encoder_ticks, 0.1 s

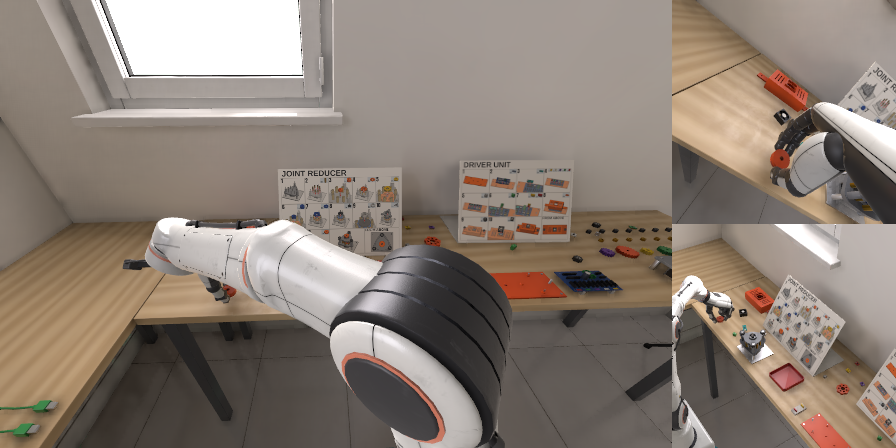R joints -51 12 98 -54 59 56, 514 423 58, 0 0 -100, 100 -1 0, 29, tips 21 41 176, 34 91 178, 9 91 177, -14 61 80, -31 59 72. Torso joints 280. Base. Camera 29 154 586, 83 -4 -56, -5 -100 0
1462,2188,3167,1438,2723,2681,29,21,41,176,34,91,178,9,91,177,-14,61,80,-31,59,72,280,0,0,2048

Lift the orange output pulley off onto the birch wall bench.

1464,2199,3197,1429,2680,2728,14,24,57,172,32,82,176,9,84,174,-14,61,79,-31,59,72,280,0,0,2048
